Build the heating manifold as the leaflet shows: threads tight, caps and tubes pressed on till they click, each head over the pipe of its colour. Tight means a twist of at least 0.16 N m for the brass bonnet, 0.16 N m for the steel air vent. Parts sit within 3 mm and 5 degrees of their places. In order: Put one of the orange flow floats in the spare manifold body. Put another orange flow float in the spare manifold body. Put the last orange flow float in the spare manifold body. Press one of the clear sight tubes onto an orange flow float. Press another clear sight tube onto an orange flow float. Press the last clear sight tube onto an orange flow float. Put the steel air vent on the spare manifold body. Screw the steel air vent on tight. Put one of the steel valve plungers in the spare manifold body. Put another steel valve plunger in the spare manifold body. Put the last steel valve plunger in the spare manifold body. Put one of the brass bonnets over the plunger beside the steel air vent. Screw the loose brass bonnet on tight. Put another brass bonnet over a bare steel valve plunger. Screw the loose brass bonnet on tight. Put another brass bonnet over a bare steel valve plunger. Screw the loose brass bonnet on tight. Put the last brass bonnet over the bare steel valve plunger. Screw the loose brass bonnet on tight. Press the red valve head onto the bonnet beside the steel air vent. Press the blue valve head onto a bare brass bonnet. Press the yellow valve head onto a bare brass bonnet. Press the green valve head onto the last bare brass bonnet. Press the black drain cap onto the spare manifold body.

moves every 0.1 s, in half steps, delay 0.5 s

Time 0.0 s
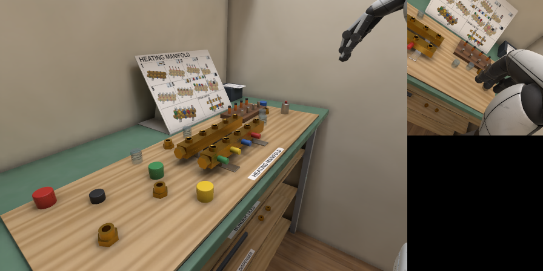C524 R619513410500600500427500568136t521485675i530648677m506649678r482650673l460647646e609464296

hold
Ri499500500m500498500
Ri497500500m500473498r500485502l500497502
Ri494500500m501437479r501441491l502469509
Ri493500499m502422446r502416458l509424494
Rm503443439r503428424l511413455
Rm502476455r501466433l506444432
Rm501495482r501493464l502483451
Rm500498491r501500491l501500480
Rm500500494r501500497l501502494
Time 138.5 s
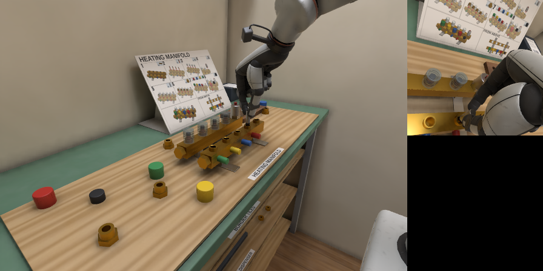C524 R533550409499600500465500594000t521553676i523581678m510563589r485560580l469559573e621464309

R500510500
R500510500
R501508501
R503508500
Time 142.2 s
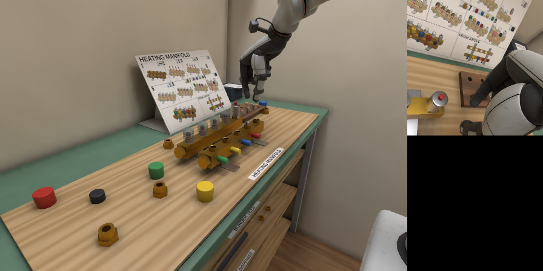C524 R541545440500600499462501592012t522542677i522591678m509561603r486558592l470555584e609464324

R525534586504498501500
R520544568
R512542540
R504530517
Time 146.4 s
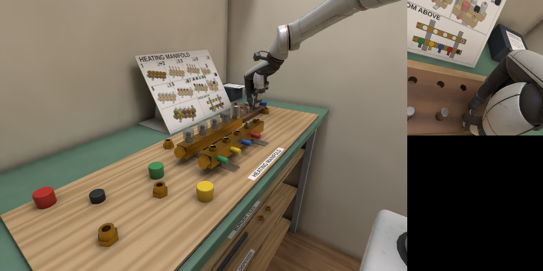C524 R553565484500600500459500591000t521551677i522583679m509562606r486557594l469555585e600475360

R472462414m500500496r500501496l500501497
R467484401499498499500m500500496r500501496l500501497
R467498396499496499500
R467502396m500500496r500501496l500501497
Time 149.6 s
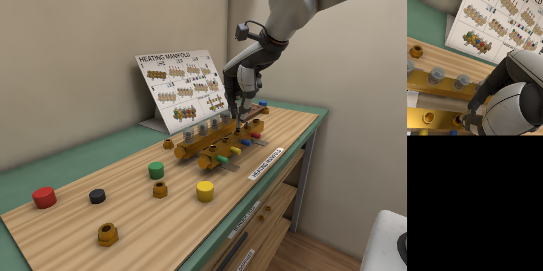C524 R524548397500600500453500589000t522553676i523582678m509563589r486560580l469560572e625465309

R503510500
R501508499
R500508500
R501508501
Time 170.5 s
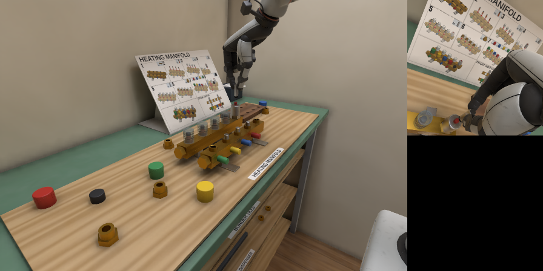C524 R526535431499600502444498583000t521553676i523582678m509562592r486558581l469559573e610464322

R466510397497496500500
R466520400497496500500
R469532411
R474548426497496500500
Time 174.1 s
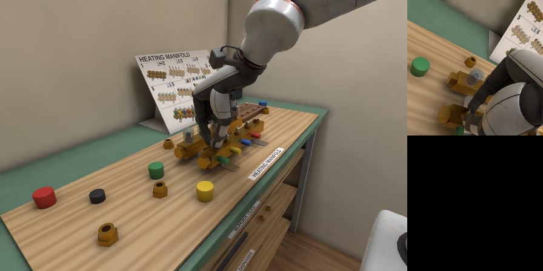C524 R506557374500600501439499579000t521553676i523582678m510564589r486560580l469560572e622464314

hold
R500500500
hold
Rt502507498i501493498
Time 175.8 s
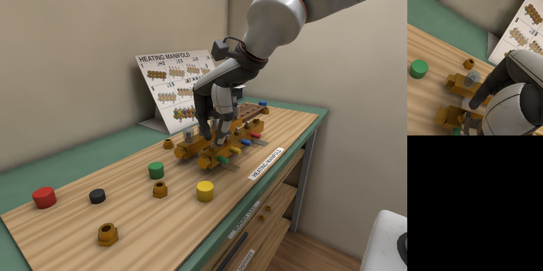C524 R506553374499600500438499579008t521546677i522588678m510563592r486559582l469558575e624464313

R558498594501524499500r500500503
R561504597504524498500
R558504594504524498500r500499502
R556502593503524497500
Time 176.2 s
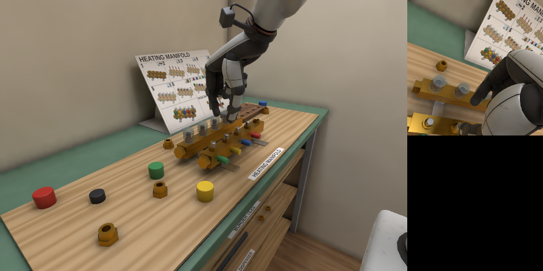C524 R514543388498600500448499586020t521538677i522595678m509562603r486558589l470556583e625465311

R558502594503524497500
R559502593504524498500
R558500594503524500500
R558500597503524500500
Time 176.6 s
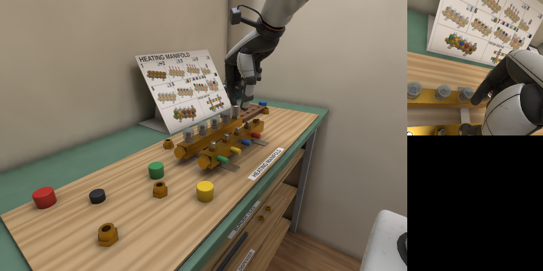C524 R527542409499600499464501593021t521537677i521597678m509562605r486558592l469556585e620464311

R558502594503524497500
R556500593503524497500
R557500596504526498500
R553506590504526498500
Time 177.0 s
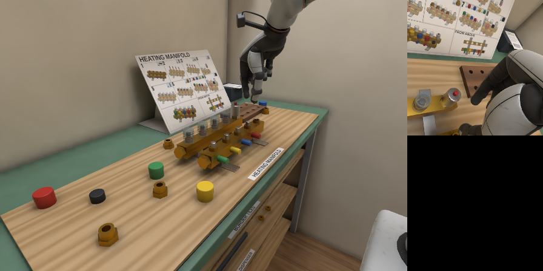C524 R539542429499600499481501598021t521537677i521597678m509562605r486557593l469556585e613464317

R555516589504524498500
R555530586503524497500
R547548577501522499500
R535568560503516500500
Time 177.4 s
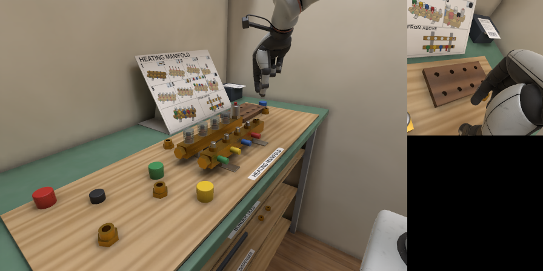C524 R551542450499600499499501600021t521537677i521597678m509562605r486557593l469556585e607464328

R522570538504510498500
R509552516
R503530503
R501512499
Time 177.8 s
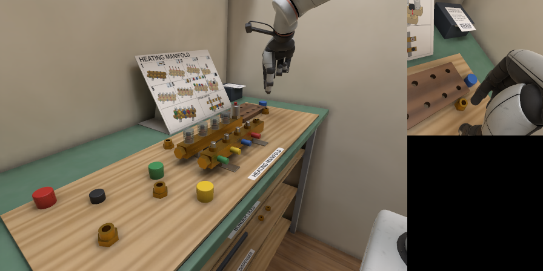C524 R563545470499600499518501598021t521537677i521597678m509562605r486557593l469556585e603468342

hold
hold
R497498503500514500500
R496498510500530500500
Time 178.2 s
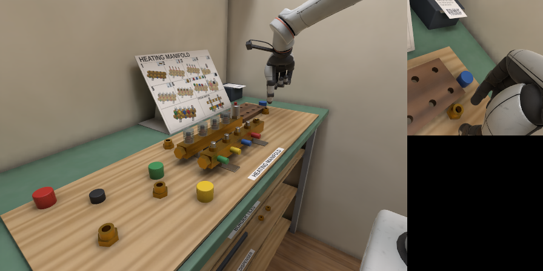C524 R569559479499600499526501597021t521537677i521597678m509562605r486557593l469556585e600471352

R494498516500544500500
R495500517500552500500
R495500514501544499500
R498500509500528497500
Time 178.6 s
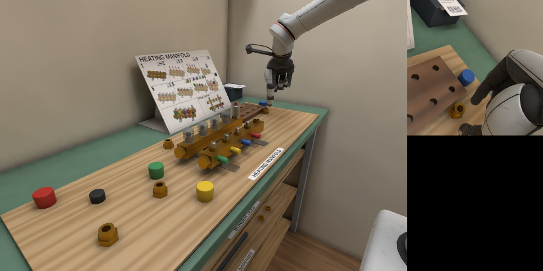C524 R569560479500600500526500597021t521537677i521597678m509562605r486557593l469556585e600471352

R497500503499514499500
R500500500
hold
hold
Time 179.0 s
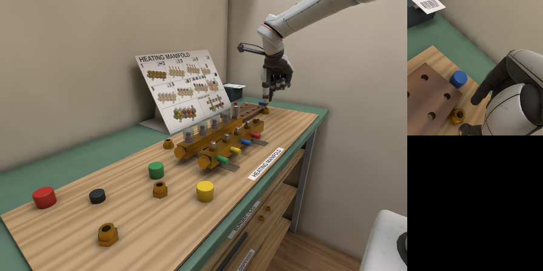C524 R568560482499600501553500584021t521537677i521597678m509562605r486557593l469556585e595476358

R501518499
R501538499
R501544499
R500536497
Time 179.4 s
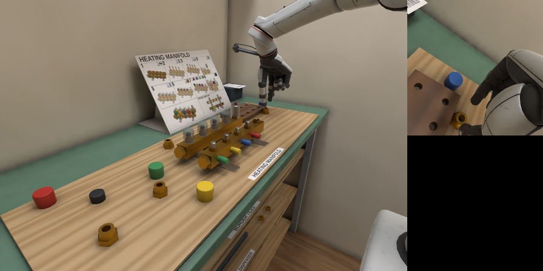C524 R567561484500600500564500576021t521537677i521597678m509562605r486557593l469556585e593479362

R500522497
R501510499
hold
R501498499
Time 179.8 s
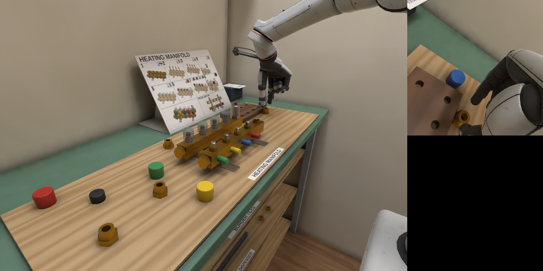C524 R567565484500600500564500577021t521537677i521597678m509562605r486557593l469556585e592479363

hold
hold
Rt500506500i500494500
Rt500511500i501489500
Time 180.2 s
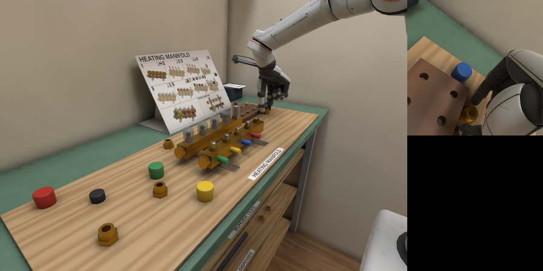C524 R567571484500600500564500577021t521537677i521597678m509562605r486557593l469556585e592480364

Rt500512500i501488500
Rt500511500i501489500
Rt500503498i500495498l501500499
Rt501504497i501494497m500500497r500500497l501500497
R501492499t501505497i501494497m500499495r500500496l501500496
R501470499t501513498i502489498m500500495r500500496
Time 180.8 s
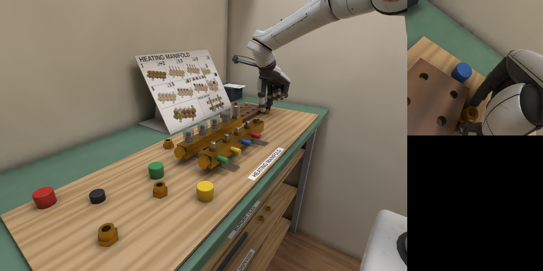C524 R567571484500600500564500577011t521544677i522589678m509562605r486557593l469556585e592480364

R501442496500496500500t501514498i502488498m500500495r500500496l500500496
R500418492500490500500
R495414479500470500500t501514497i502485496m500500496r500501497l500501497
R485426465500440500500t501515496i502484495m500500496r499501497l500501497
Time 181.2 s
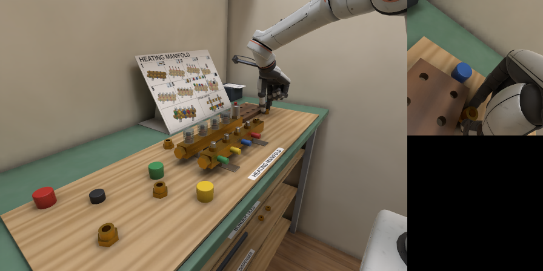C524 R567571484500600500564500577009t521544676i522587678m509562604r486557592l470556583e592480364

R480454453500424500500
R477474442501422501500t501517495i502483495m500501497r499501497l500501498
R477490442500430503500t501518494i502482494m500501497l501501498
R480496445500436503500t502519494i503481494r500502498l501501498
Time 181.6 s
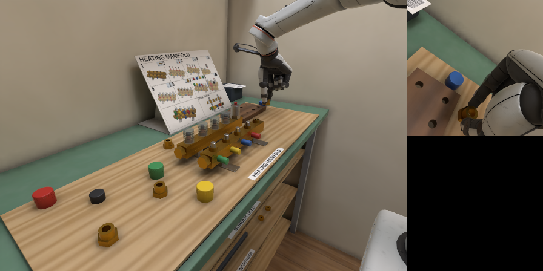C524 R567557483500600500559500581007t522546677i523587679m509562598r486557587l470556579e593478361

R482498451499442504500t501520494i503480493m500500498r500502498l501501498
R483498453499444504500
R482496454497444503500t501521494i503479493m500500498r500502497l500501498
R480498453497446503500
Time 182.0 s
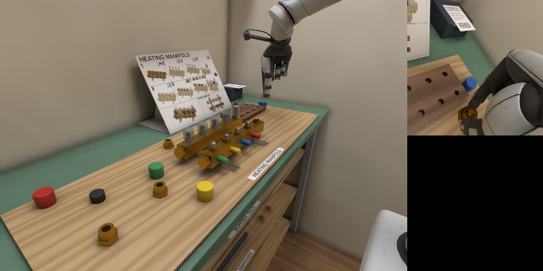C524 R562549472501600500509500600007t522546677i522586679m509563594r486558584l469558576e601469346

R477498453499444504500
R476498452500442503500
R477498450497440503500m500500498
R474500448496436502500
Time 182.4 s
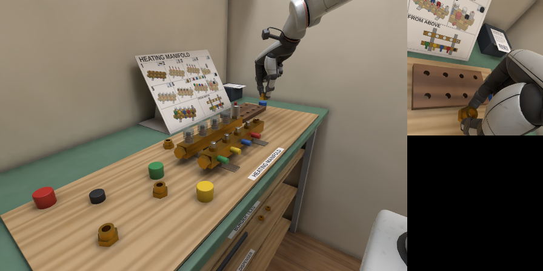C524 R558548462501600501465500594007t522547677i522586679m509564592r486560582l469559574e606466337

R473500444496432502500
R472502438496426502500
R472500432496420502500
R471500431496416502500
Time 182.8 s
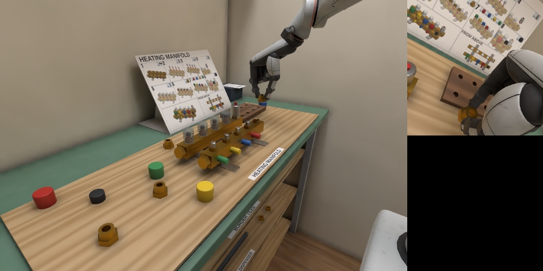C524 R553548452501600501429499570007t522547677i522586679m509564590r486561580l469560572e608465334

R468498431494414500500
R465500431493414499500
R468502431493412499500
R469502432493414499500
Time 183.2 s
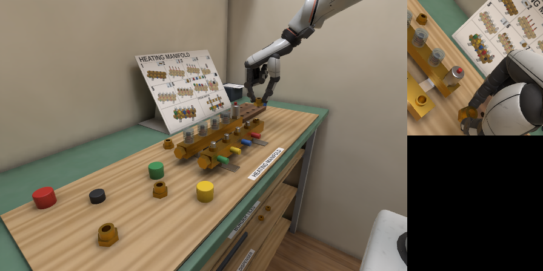C524 R547548439501600502403500524007t521547677i522586679m509564589r486561580l469560572e608466337

R469502435494418498500
R472504438494426498500
R482508454494450498500
R490512472494474498500
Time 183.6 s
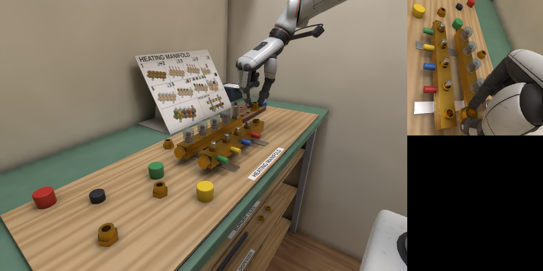C524 R540548425500600502408501461007t521547677i522586679m509564589r486561580l469560572e604468344

R496508486496490499500
hold
R501500499
R501500499499500499500
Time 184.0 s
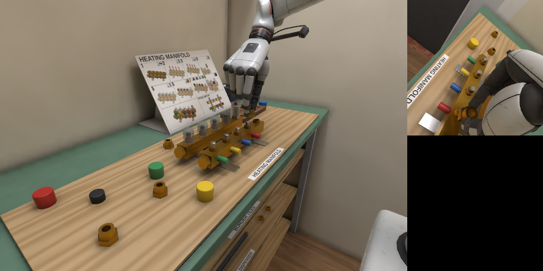C524 R534548411499600502444501417007t521547677i522586679m509564589r486561580l469560572e597471350

hold
hold
R500500500
R499502499
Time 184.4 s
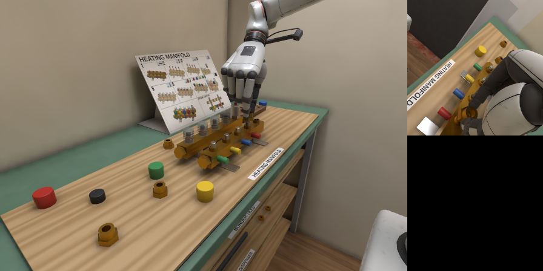C524 R533550409500600500451500413007t521547677i522586679m509564589r486561580l469560572e595472351

R499504499
R501506499
R501508499
R501508499
R501508499
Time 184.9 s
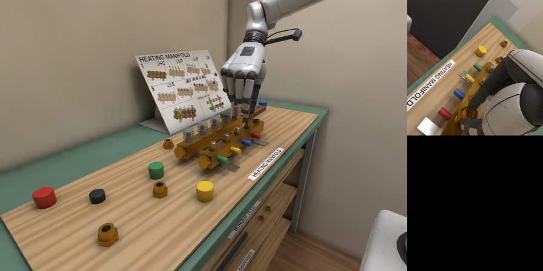C524 R533550409500600499451500413007t521547677i522586679m509564589r486561580l469560572e594473352

R503508497
R503508497
R501508499
R500508500
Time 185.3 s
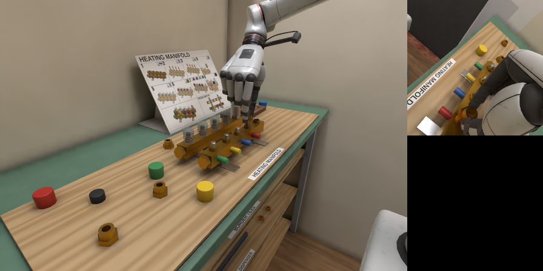C524 R533552409501600499451500413007t521547677i522586679m509564589r486561580l469560572e594473352

R501498499
hold
hold
hold
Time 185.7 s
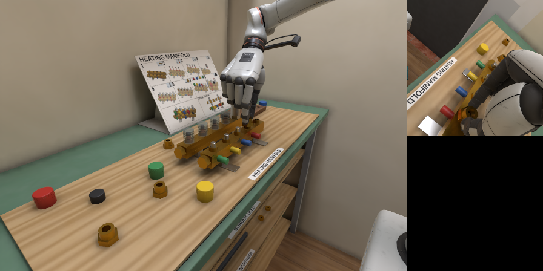C524 R533554409501600499451500413007t521547677i522586679m509564589r486561580l469560572e594473352

hold
hold
hold
R503500500501506501500
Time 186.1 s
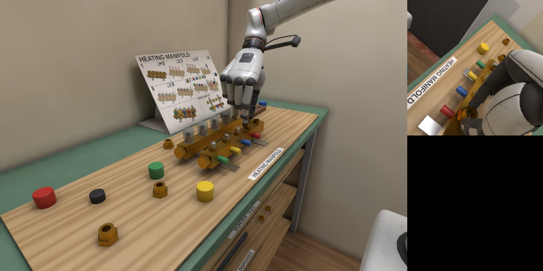C524 R533554409501600500451500413007t521547677i522586679m509564589r486561580l469560572e594473352

R504500501500512503500
R504498501500514503500
R503500500500512500500
R501500499500514500500
R500498500500514500500
R499498499501514501500
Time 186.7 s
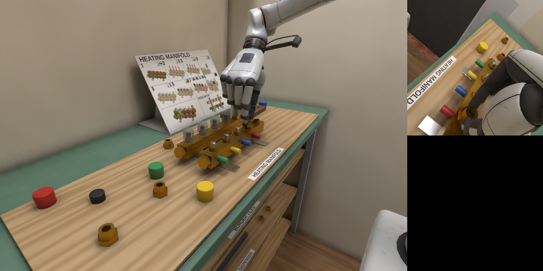C524 R533554409500600500448500414007t521547677i522586679m509564589r486561580l469560572e594473352

R500500497501514501500
R501500496501514501500
R501500496500514500500
R501500496500512500500
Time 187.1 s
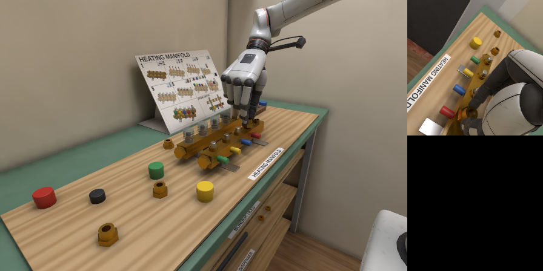C524 R533555409500600499440499420007t521547677i522586679m509564589r486561580l469560572e596472350

R503500497501512501500
R503500497501514501500
R503500497500514500500
R501500499500514500500
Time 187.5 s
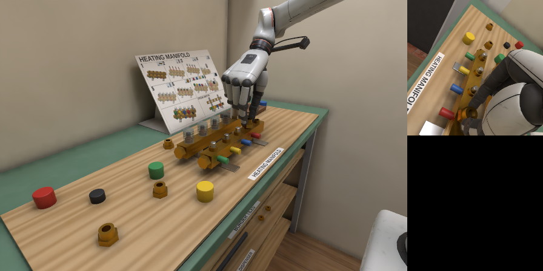C524 R533555409500600500432500427007t521546677i522585679m509564589r486561580l469560572e598470348

R501500499500512500500
R501500499501508501500
hold
hold
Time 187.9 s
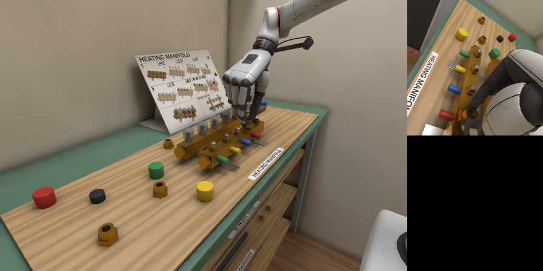C524 R533555409500600500424500434007t520546677i522585679m509564589r486561580l469560572e599469345

R501500499500516500500t504522493
R501502499499532499500
R503502497500546500500
R503500497500558500500
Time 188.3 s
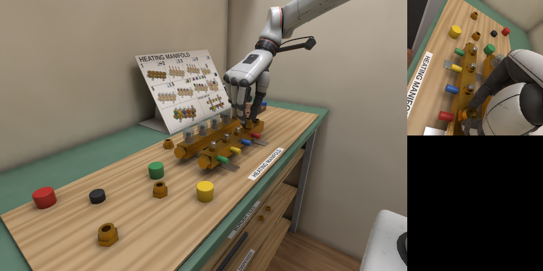C524 R533555409500600500420500440007t520546677i522585679m509564589r486561580l469560572e601468343

R503500497501570501500
R503500497501578501500
R503500497503574500500
R503500497503564500500t504523493i503479493
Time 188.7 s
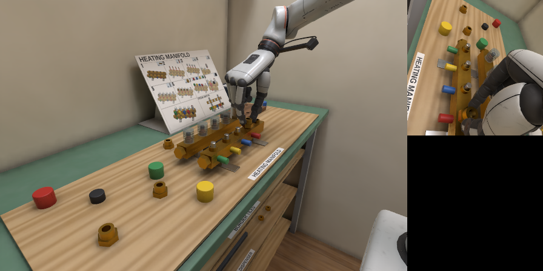C524 R533555409500600499411500454007t520546677i522585679m509564589r486561580l469560572e602467340

R501500496504556501500
R501502496503554500500
R501502496503550500500
R501500496503544500500
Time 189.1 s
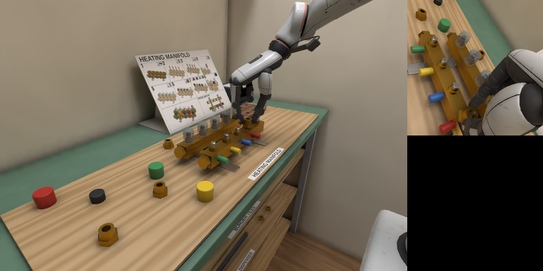C524 R533555409500600498400500505007t520546677i522585679m509564589r486561580l469560572e609464326

R503502497501542499500
R503502497501540499500
R503500497501540499500
R501502496501540499500
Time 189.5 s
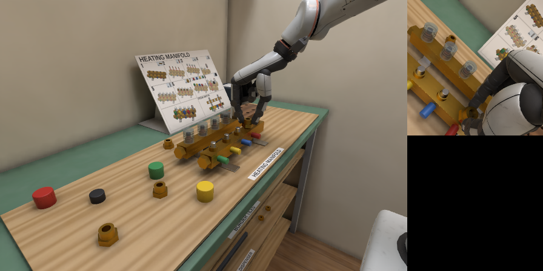C524 R533555409499600499411500546006t520547677i522586679m509564589r486561580l469560572e615464314

R501502496500542497500
R501500496499542499500
R500502497500542500500
R500502497501542499500
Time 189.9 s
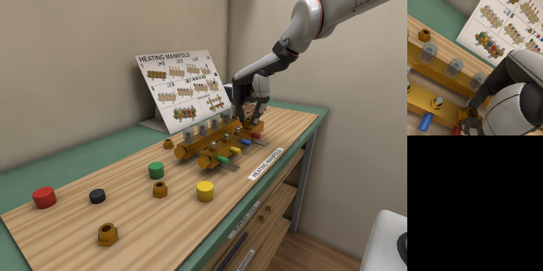C524 R533555409499600500430499571006t520547677i522586679m509564589r486561580l469560572e619464309

R500502497500548497500t505521493i504477492
R501502499500558497500
R501500499500566497500
R499502499500578497500
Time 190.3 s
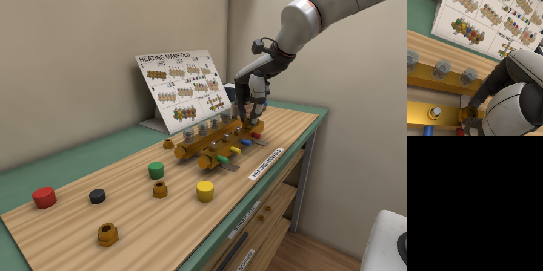C524 R533555409499600500456500590006t520548677i522586679m509564589r486561580l469560572e621464309

R497502500497592497500
R499500499497600497500
R499500499497600497500
R499502499497600497500
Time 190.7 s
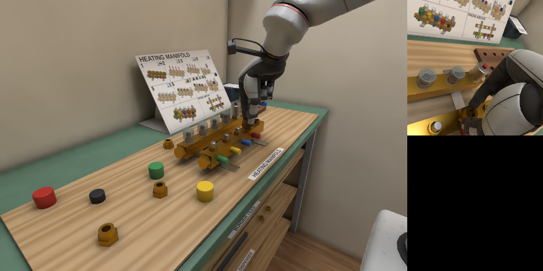C524 R534555409498600501494499600006t522548677i522586679m509564589r486561580l469560572e619464312

R499502501497602497500
R499500501497604497500
R499500501497602497500
R500500500497602500500
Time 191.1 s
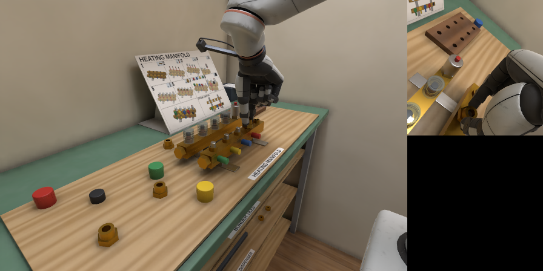C524 R534555409499600501560500580006t522547677i522586679m509564589r486561580l469560572e605464323

R500500500497600500500
R500500500497604500500
R501500501499604501500
R503500500499586501500
